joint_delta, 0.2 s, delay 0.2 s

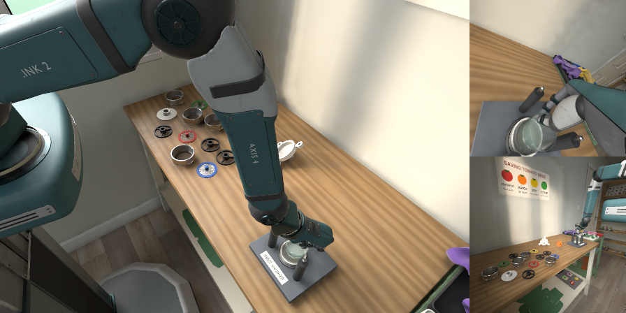R joints 28 63 104 -25 8, 556 -237 80, 5 7 -100, 83 -56 0, 0, tips 17 39 124, 21 51 125, 6 45 63. Torso joints 823. Camera 259 -436 718, 30 62 -72, 90 -43 0

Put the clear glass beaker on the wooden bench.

R499432541527501500t504514495i498489495m500500500
